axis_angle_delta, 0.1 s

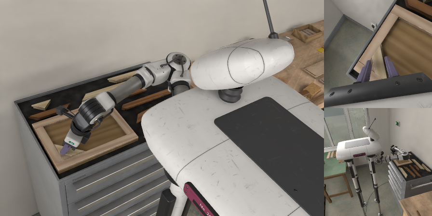R 578 256 50, 32 30 -90, 71 -70 1, 38. Base. Camera -195 521 978, 56 -49 -67, -57 -81 12

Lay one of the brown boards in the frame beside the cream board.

position: 2.9 -0.4 2.2; rotation: 0.00 0.00 1.00 5.0; gripper: 3.5
